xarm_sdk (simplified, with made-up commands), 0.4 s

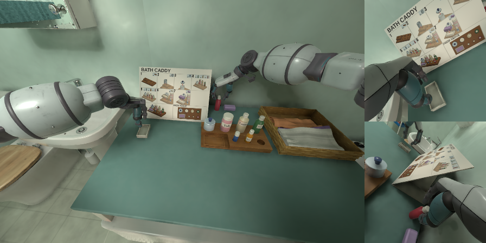R 928 -314 101, 15 -5 -99, 30 95 0, 33, tips 22 32 154, 30 86 154, 5 85 155. L 769 152 86, -1 0 -100, -99 14 1, 41, tips 22 -27 153, 30 -88 155, 5 -89 154. Base. Head -6 41. Camera 239 -8 527, 75 -7 -66, -10 -100 0
right.set_servo_cartesian([928.1, -314.3, 101.0, -179.9, 9.0, 162.7])
right.set_gripper_position(237)
right.move_thumb(21.6, 32.0, 153.7)
right.move_index(29.9, 85.9, 154.4)
right.move_middle(5.4, 85.1, 154.7)
left.set_servo_cartesian([769.5, 151.9, 85.8, 179.7, -0.2, -97.8])
left.set_gripper_position(291)
left.move_thumb(21.5, -27.4, 153.1)
left.move_index(30.3, -88.4, 154.8)
left.move_middle(5.4, -88.6, 154.4)
base.move(0.0, 0.0, 0.0)
head.move(-5.7, 41.4)

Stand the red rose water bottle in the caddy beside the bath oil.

right.set_servo_cartesian([928.1, -315.2, 101.9, -179.9, 9.0, 162.7])
right.set_gripper_position(137)
right.move_thumb(21.7, 40.1, 153.7)
right.move_index(29.9, 79.6, 154.4)
right.move_middle(5.4, 77.3, 154.6)
left.set_servo_cartesian([769.4, 151.8, 85.9, 179.7, -0.2, -97.8])
left.set_gripper_position(293)
left.move_thumb(21.7, -26.9, 153.2)
left.move_index(30.3, -88.1, 154.5)
left.move_middle(5.4, -87.8, 154.4)
